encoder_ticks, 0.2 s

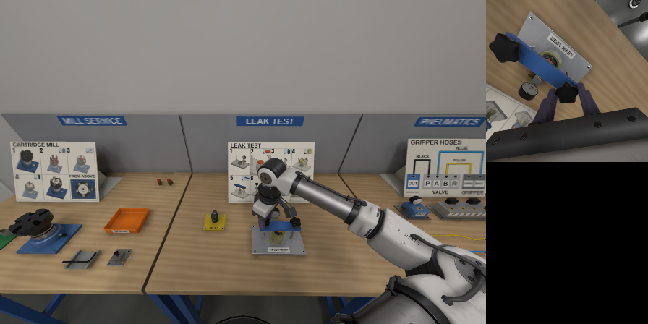R joints 76 93 -83 126 96 -93 -1, 618 -80 119, 1 1 -100, -79 62 -1, 38. Torso joints 682. Base. Head 0 34. Camera 258 0 622, 82 0 -57, 0 -100 0
2909,3104,1101,3487,3139,990,2040,38,682,0,0,2048,2048,2441

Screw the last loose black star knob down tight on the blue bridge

2910,3113,1092,3483,3146,1006,2390,28,684,0,0,2048,2048,2440
